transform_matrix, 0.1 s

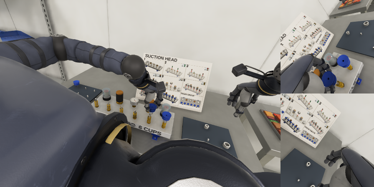R 490 -443 206, 0 0 -100, 100 -2 0, 52, tips 15 13 124, 24 80 126, 6 80 126, -10 40 66, -21 39 60. L 441 -138 147, 0 0 -100, -86 51 0, 30, tips 15 -24 124, 24 -69 125, 6 -69 125, -10 -43 56, -22 -42 51. Base. Camera 20 -189 489, 81 21 -55, 30 -95 8
right matrix: 0.023 1.000 0.000 0.490 1.000 -0.023 0.002 -0.443 0.002 0.000 -1.000 0.206; gripper: 0.052; thumb: 0.015 0.013 0.124; index: 0.024 0.080 0.126; middle: 0.006 0.080 0.126; ring: -0.010 0.040 0.066; little: -0.021 0.039 0.060
left matrix: -0.514 -0.858 -0.003 0.441 -0.858 0.514 0.003 -0.138 -0.001 0.004 -1.000 0.147; gripper: 0.030; thumb: 0.015 -0.024 0.124; index: 0.024 -0.069 0.125; middle: 0.006 -0.069 0.125; ring: -0.010 -0.043 0.056; little: -0.022 -0.042 0.051
base: 0.000 0.000 0.000

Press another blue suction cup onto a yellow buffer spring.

right matrix: 0.023 1.000 0.001 0.490 1.000 -0.023 0.001 -0.443 0.001 0.001 -1.000 0.207; index: 0.024 0.079 0.126; middle: 0.006 0.079 0.126; little: -0.022 0.039 0.059
left matrix: -0.514 -0.858 -0.002 0.441 -0.858 0.514 0.003 -0.137 -0.001 0.004 -1.000 0.147; gripper: 0.015; thumb: 0.017 -0.043 0.119; index: 0.023 -0.058 0.123; middle: 0.006 -0.060 0.123; ring: -0.010 -0.042 0.056
